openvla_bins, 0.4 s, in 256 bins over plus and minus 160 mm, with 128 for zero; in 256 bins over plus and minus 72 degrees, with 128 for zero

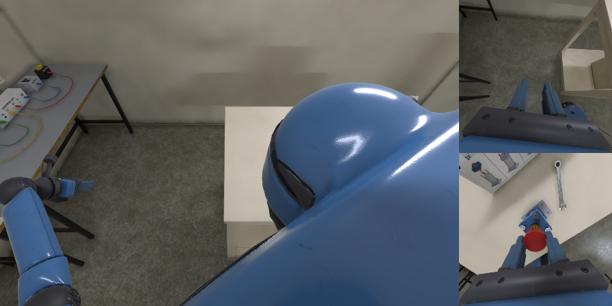R 536 -6 836, -2 60 80, 88 39 -27, 42. L -521 112 762, 9 6 99, 99 12 -10, 30. Base. Head -48 52. Camera 876, 0 -62 -79

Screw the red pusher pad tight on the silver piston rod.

120 119 125 128 128 128 88 128 128 128 128 128 128 82 127 128 128 128 128
